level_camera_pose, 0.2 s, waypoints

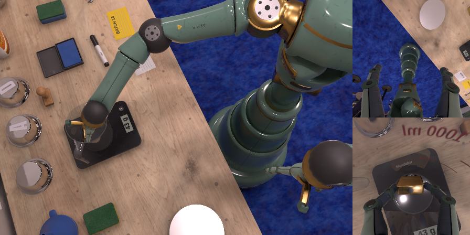R -285 973 278, -40 91 -6, -15 0 99, 37, tips 0 -25 96, 0 23 97. L 224 645 88, 0 100 0, -93 0 36, 83, tips 0 50 96, 0 -49 97. Camera 1050, -1 95 32, 100 1 0
R429743320460591494485500599037t500500500i500500500 L556661272500600500407500536083t500500500i500500500

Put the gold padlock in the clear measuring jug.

R429743320460592494485500599052t500494500i500508500 L556661272500600500407500537083
